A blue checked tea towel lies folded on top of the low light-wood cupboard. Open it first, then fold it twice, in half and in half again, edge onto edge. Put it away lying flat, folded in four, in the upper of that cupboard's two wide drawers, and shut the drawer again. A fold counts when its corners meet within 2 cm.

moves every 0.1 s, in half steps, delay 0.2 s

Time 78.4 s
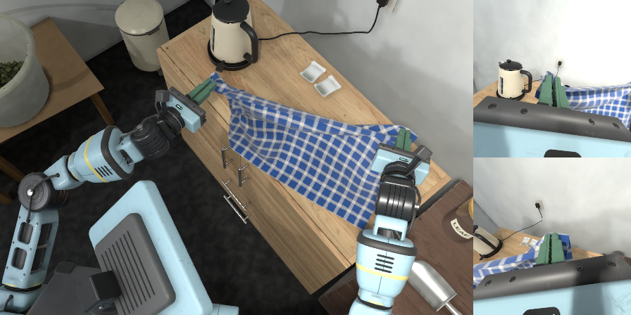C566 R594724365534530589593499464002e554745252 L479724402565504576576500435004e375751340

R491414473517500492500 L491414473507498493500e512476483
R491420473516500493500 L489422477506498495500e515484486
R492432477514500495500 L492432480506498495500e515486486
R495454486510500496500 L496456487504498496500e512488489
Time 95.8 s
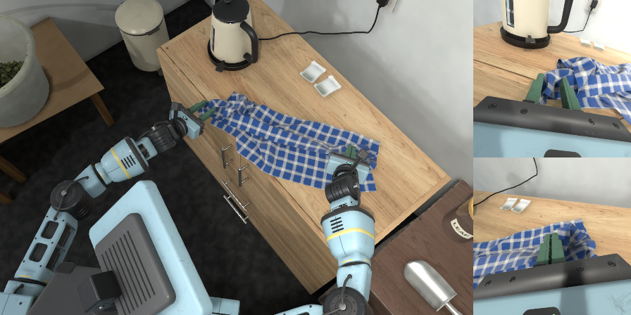C566 R581795387531550581594500465002e556754267 L471806434565529571574500432035e376792347

L481480485491496476500
L482492487484496471503
L482502487480496470500
R500500500 L481504488480494470500
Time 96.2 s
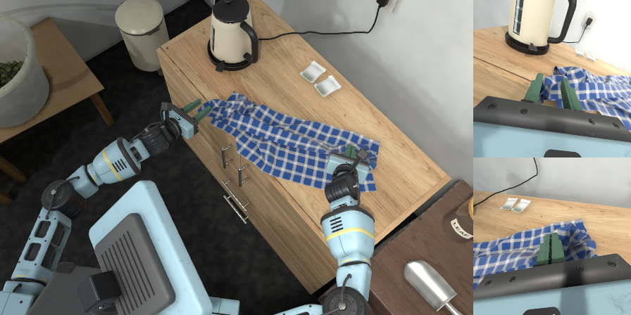C566 R580795387531550581594500465002e556753267 L467800431567523571575486435038e368795348

L479506487481494468500
L479506487481494468504e481556488
L478508488481496468500e483556485
L479508487481496468500
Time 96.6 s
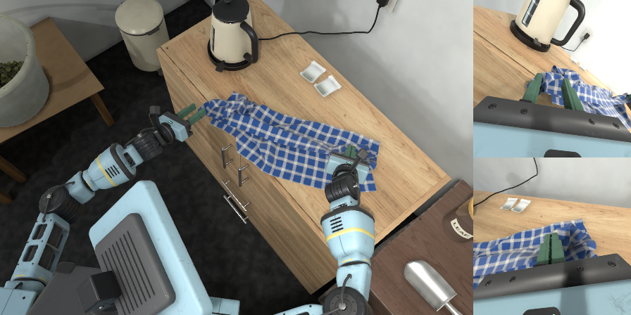C566 R580795387531550581594500465002e556753267 L463801428568519571571463441038e363804347

L479508487480494470500
L482510490480494470503
L483510491480496470500
L486510491480498470500
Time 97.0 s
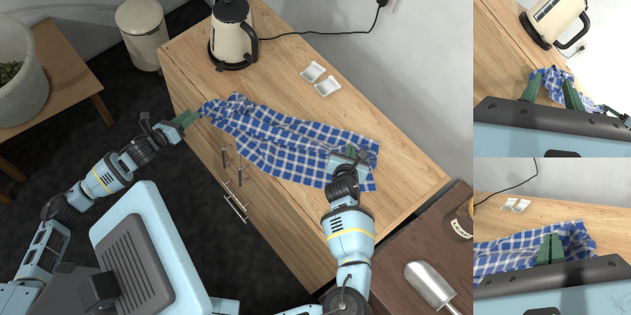C566 R581795387531550581594500465002e556753267 L458803425569513571560436452045e359816344

L488510493478500471500
L492510494477500470500
L490510495477500470500
L492512494478500471503
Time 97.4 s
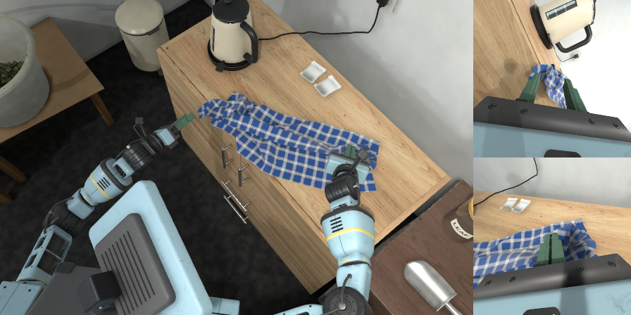C566 R581795387531550581594500465002e556753267 L455805423571508570544417465045e358824340

L490512495478500471500
L492512494477500472504
L490512495477498472500
L492512494478498471500
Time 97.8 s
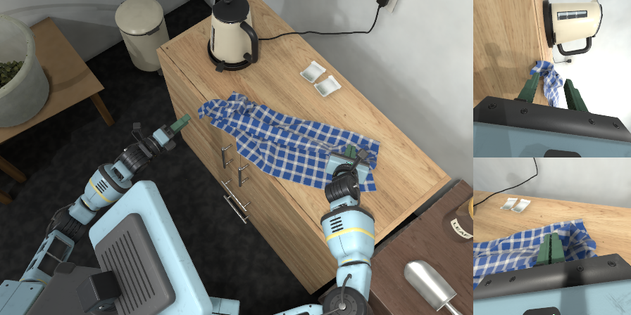C566 R581795387531550581594500465002e556753267 L453808422572505569524405481049e359830337

L493510496481500474500
L493508498485500481500
L496506498492500488500
L499504499496500493500
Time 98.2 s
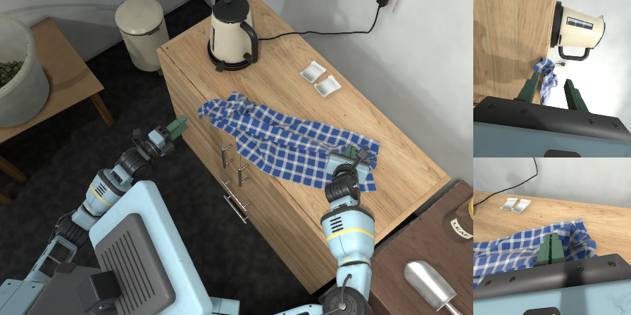C566 R581795387531550581594500465002e556753267 L451810421572502569506400496049e360836333

hold
hold
hold
hold
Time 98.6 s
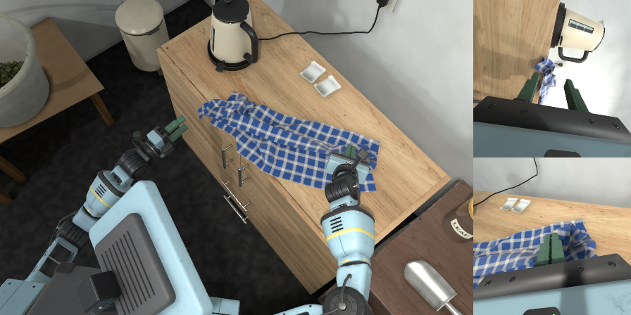C566 R581795387531550581594500465002e556753267 L451811421572500569500400500049e360837331

hold
hold
hold
hold
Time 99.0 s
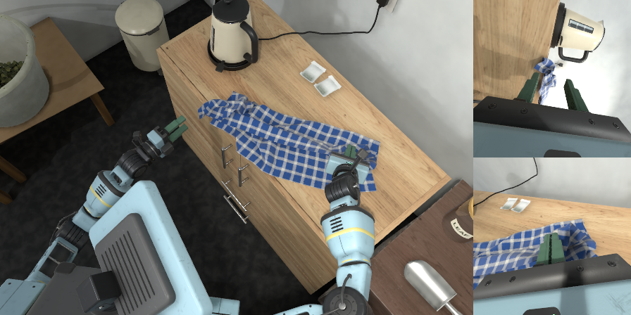C566 R581795387531550581594500465002e556753267 L451811421572500569500400500049e360837331

hold
hold
hold
hold
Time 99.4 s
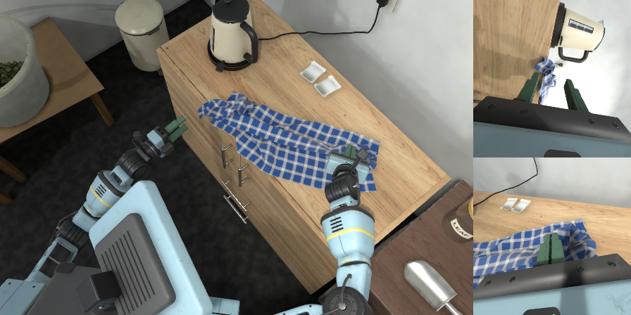C566 R581795387531550581594500465002e556753267 L451811421572500569500400500049e360837331

hold
hold
hold
hold
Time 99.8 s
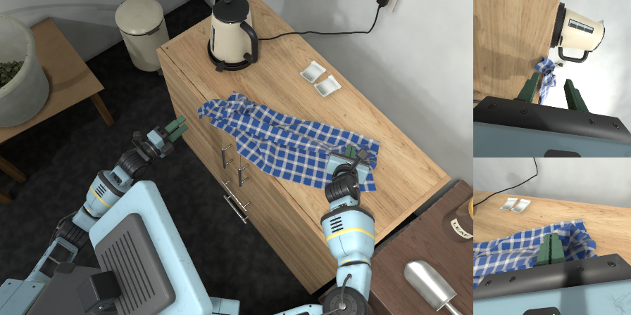C566 R581795387531550581594500465002e556753267 L451811421572500569500400500049e360837332

hold
hold
hold
hold
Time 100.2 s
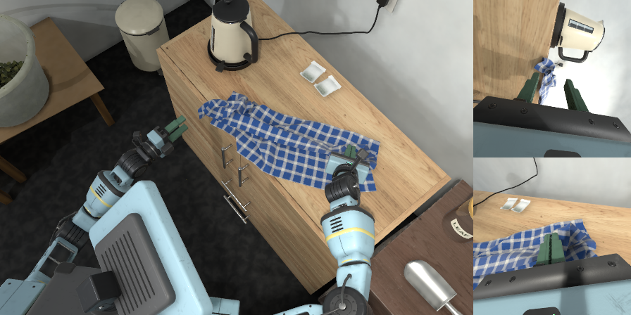C566 R581795387531550581594500465002e556753267 L451811421572500569500400500049e360837331

hold
hold
hold
hold
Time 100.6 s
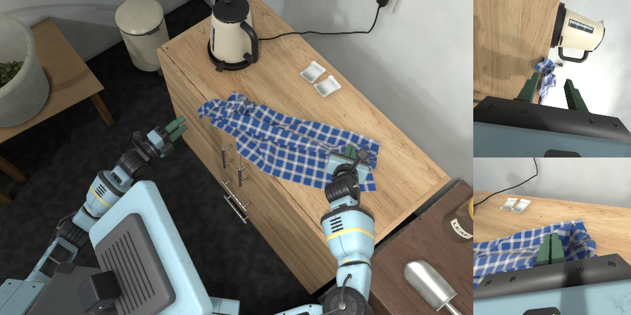C566 R581795387531550581594500465002e556753267 L451811421572500569500400500049e360837331

hold
hold
hold
hold
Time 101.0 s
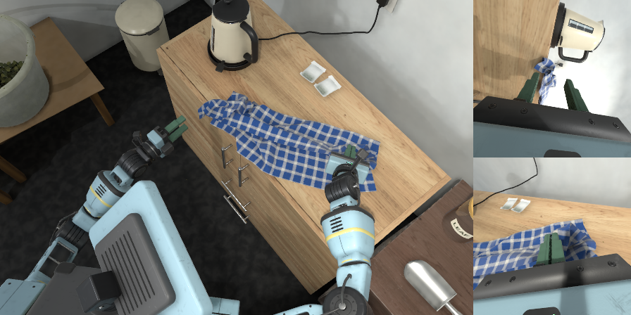C566 R581795387531550581594500465002e556753267 L451811421572500569500400500049e360837331

hold
hold
hold
hold
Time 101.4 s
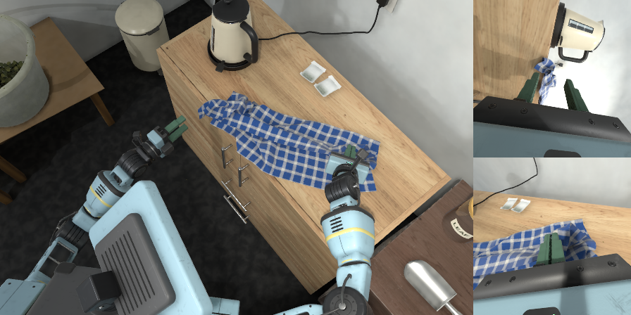C566 R581795387531550581594500465002e556753267 L451811421572500569500400500049e360837331

hold
L512516507506500495500
L525534515510500488495
L532544519513500485500
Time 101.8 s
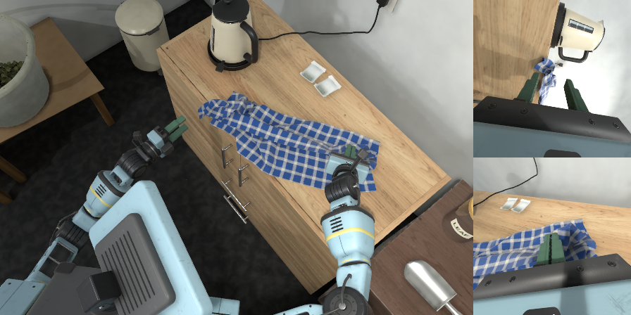C566 R580795387531550581594500465002e556753267 L451811421572499569500400499049e360837331

R500500500 L533542521516500485500
L532528522512500489500
L529512525
L530498526501500499500
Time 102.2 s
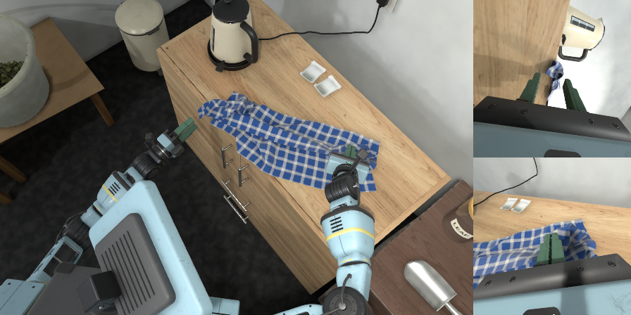C566 R580794387531550581594500465002e556753267 L458820426572485568489401489044e365836332

L529494525500500500497
L528494524
L521494522
L512496513
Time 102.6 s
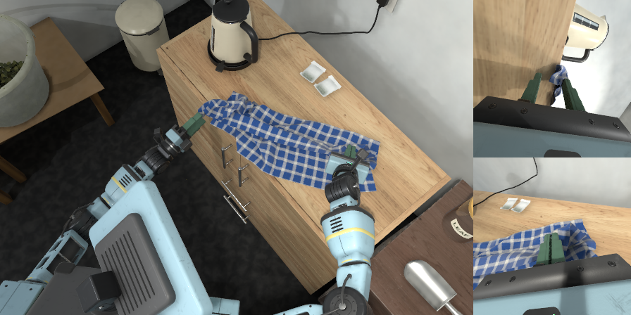C566 R581795387531550581594500465002e556753267 L463820431571483568488402488041e373828336

hold
hold
hold
hold
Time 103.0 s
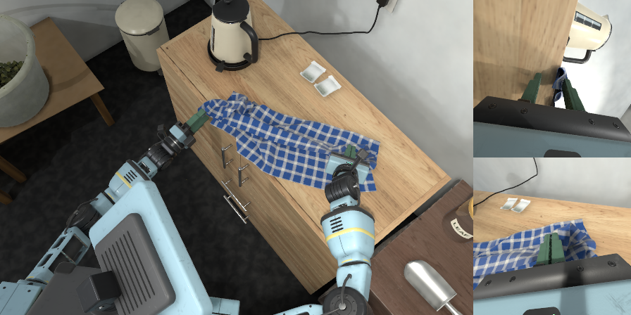C566 R581795387531550581594500465002e556753267 L467819434571483568488401488041e377822338

hold
hold
L500500500500500500460
hold
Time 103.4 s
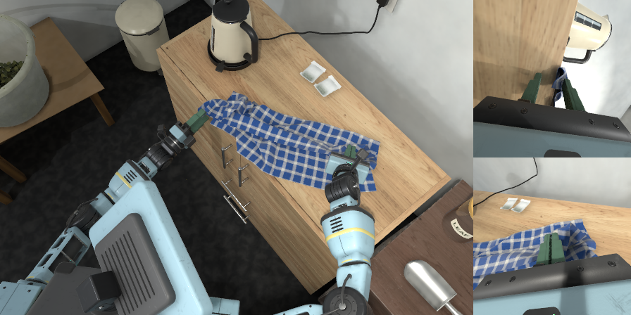C566 R581795387531550581594500465002e556753267 L466819434571483568488401488041e377822338

hold
hold
hold
hold
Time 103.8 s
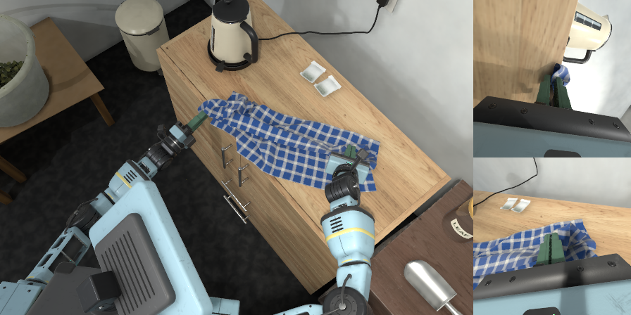C566 R581795387531550581594500465002e556753267 L466819434571483568488401488003e377822338

hold
hold
hold
hold
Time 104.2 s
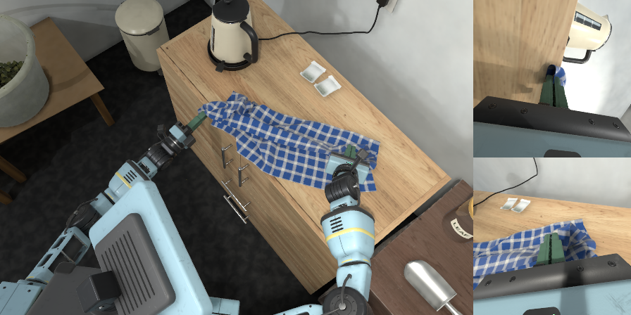C566 R581795387531550581594500465002e556753267 L466819434571483568488401488002e377822338

hold
hold
hold
hold
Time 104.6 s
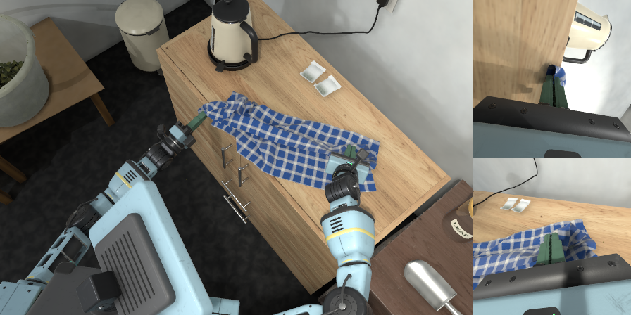C566 R581795387531550581594500465002e556753267 L466819434571483568488401488002e377822338

hold
hold
hold
hold
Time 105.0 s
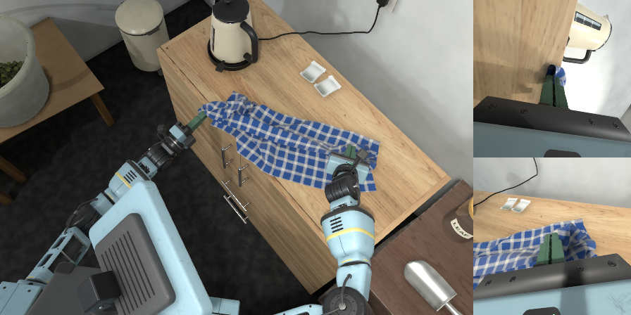C566 R580795387531550581594500465002e556753267 L466819434571483568488401488002e377822338

hold
hold
hold
hold
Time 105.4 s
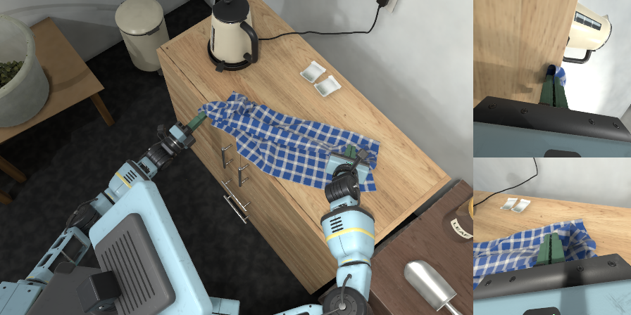C566 R580794387531550581594500465002e556753267 L466819434571483568488401488002e377822338

hold
hold
hold
hold
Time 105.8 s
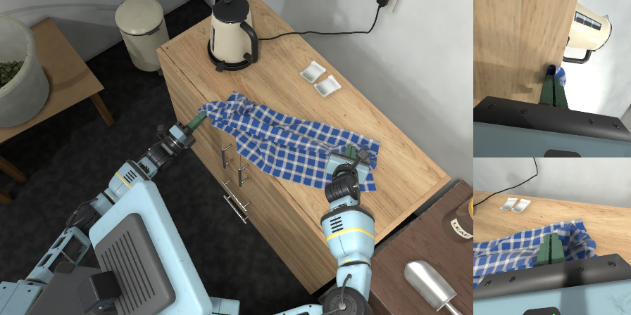C566 R580794387531550581594500465002e556753267 L466819434571483568488401488002e377822338

hold
hold
hold
hold
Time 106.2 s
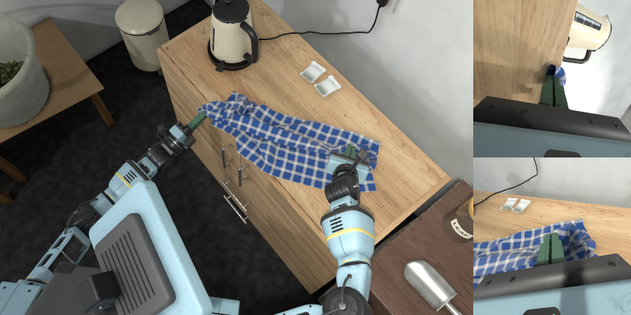C566 R580794387531550581594500465002e556753267 L466819434571483568488401488002e377822338

hold
hold
hold
hold
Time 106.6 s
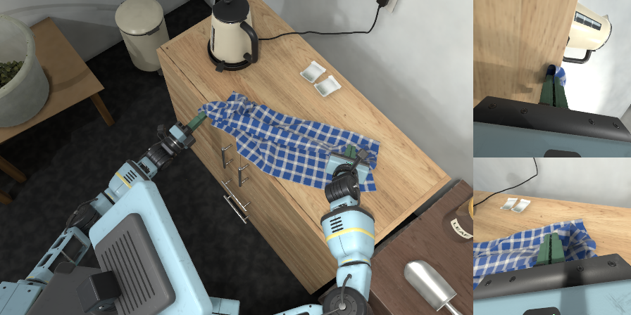C566 R580794387531550581594500465002e556753267 L466819434571483568488401488002e377822338

hold
hold
hold
R506488492 L499480496499502501500
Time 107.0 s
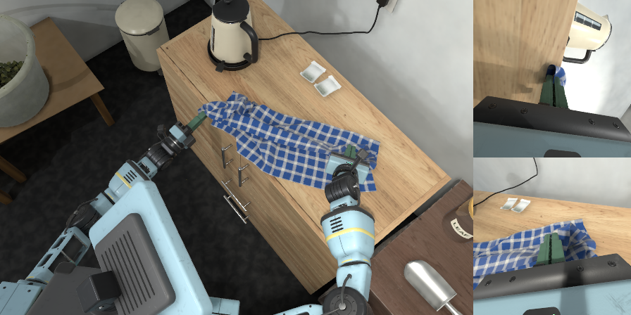C566 R580795387531550581594500465002e556753267 L466819434571483568488401488002e377822338

R512472483501502499500 L497456494499504501500
R516462479 L497442491499504501500
R516458479503502500500 L498440489497504503500
R518456481504502499500 L499438487499504501500
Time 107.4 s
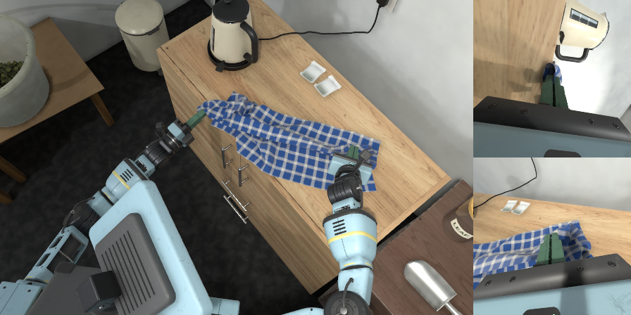C566 R582792386531549581593500464002e556753265 L466814433572484567488401489002e375822339

R518450481 L500432489499504501500
R519446479504500499500 L502424487499504501500
R520442481504500499500 L503416483499504501500e497478511
R520440481504500499500 L505410482500504503500e501474510
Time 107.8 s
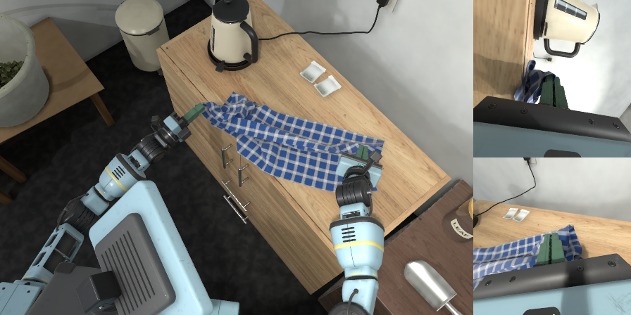C566 R586780381533547582593500463002e557753260 L466798430575486565490401491002e371820341

R519438482506500497500 L506408483499504501500
R520436481 L505408485499504501500
R520434481504500499500 L506408483497502503500
R519432482504500499500 L505408482497502503500
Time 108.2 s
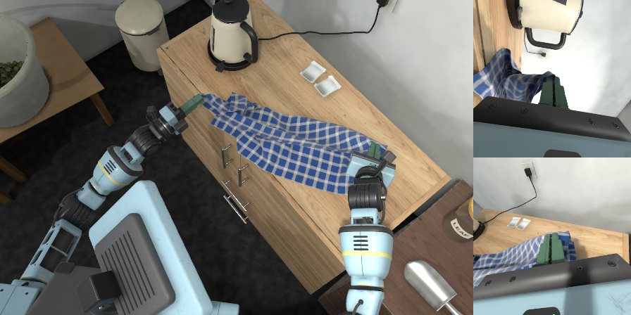C566 R590767376533543584593500463002e557752256 L467779426577488563490401492002e371813343

R518432481506500497500 L506408480499504501500
R515434481 L503408483499504501500
R513432479504500499500 L502410482
R509432480506500497500 L501414480499502501500
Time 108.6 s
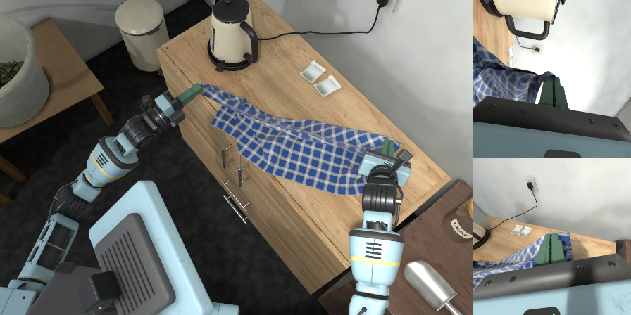C566 R594754373534541585593500463002e557751254 L468761423578490561492401494002e371802346

R506432480507500496500 L498418480
R503430480510500496500 L496424481
R502430479511500495500 L496428481501500499500
R499432479511500495500 L494430481
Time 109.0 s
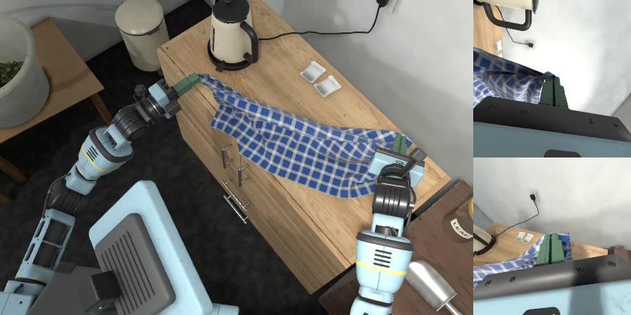C566 R596737368535535587593500463002e555748253 L468740418579491560493400495002e372790348

R496430479513500496500 L491430481501500499500
R492430477510500496500 L491430481501500499500
R492428477511500495500 L492430480503500497500
R491430478511500495500 L491430478
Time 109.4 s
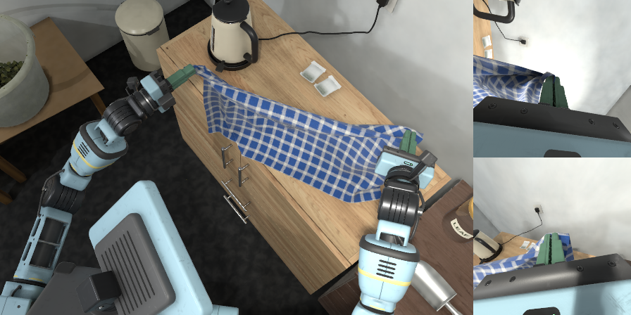C566 R596722363536527590593500463002e554746251 L467725414579490560492401494002e373780348

R491432478511500495500 L491430478
R491428478511500495500 L491430478500500497500
R492430477511500498500 L491430478
R492436480510500496500 L492436483501500499500
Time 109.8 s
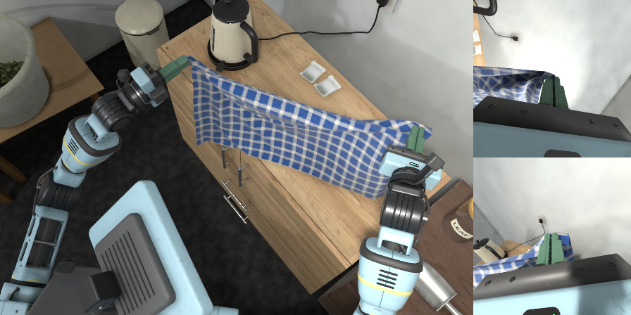C566 R594709359537519591593499463002e552742249 L465711410579488560491401493002e374770346

R492444483510500496500e497494508 L493444484
R495462489e504508516 L495462489
R500482494504500499500e508512514 L499480493
R501492499e505508506 L500492497
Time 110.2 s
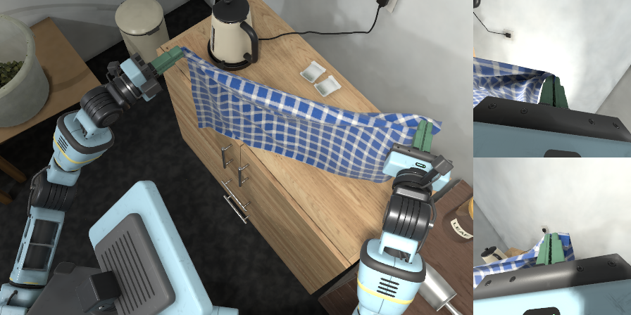C566 R592695354537511592593500463002e550739249 L463697406579487559489401492002e376761344

L499496499501500499500
hold
hold
hold
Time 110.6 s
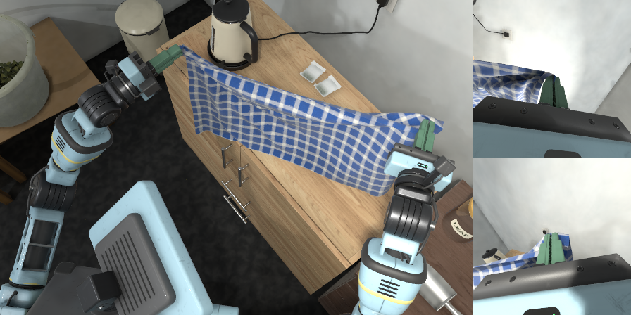C566 R592692353537509592593500463002e551741251 L463694404579486559489401491002e376759343

hold
hold
hold
hold
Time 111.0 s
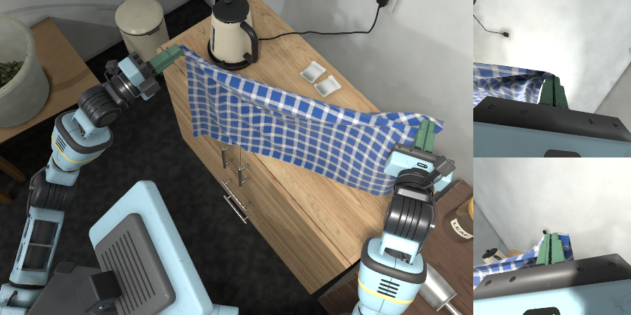C566 R592692353537509592593500463002e551741251 L463694405579486559489401491002e376759343

hold
hold
hold
hold
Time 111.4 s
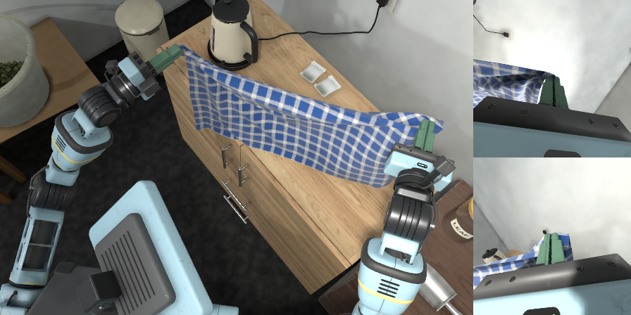C566 R592692353537509592593500463002e551741251 L463694405579486559489401491002e376759343

hold
hold
hold
hold
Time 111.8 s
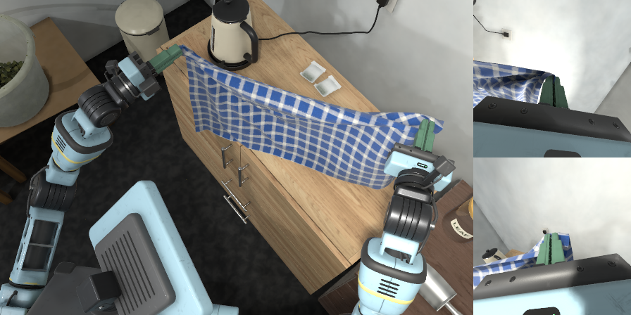C566 R592692353537509592593500463002e551741251 L463694405579486559489401491002e376759343

hold
hold
hold
hold
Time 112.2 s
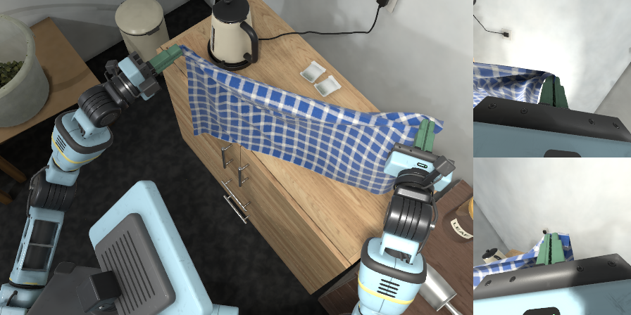C566 R592692353537509592593500463002e551741251 L463694405579486559489401491002e376759343

hold
hold
hold
hold
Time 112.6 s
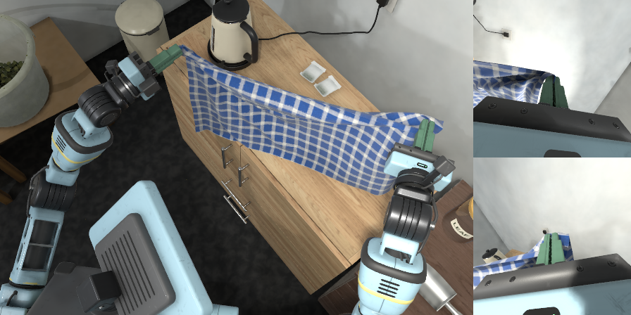C566 R592692354537509592593500463002e551741251 L463694405579486559489401491002e376759343

hold
hold
hold
hold
